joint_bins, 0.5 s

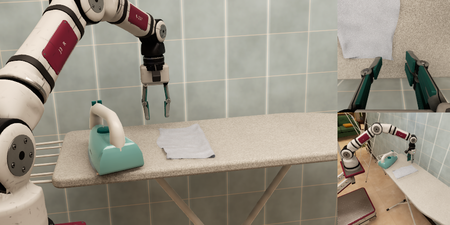R joints 25 50 -9 63 8 68 -32, 871 -331 944, 0 0 -100, 4 100 0, 48. Torso joints 363. Camera -384 -213 1302, 95 -12 -28, -14 -99 -5

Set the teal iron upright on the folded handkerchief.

124 94 130 159 122 129 116 124 128
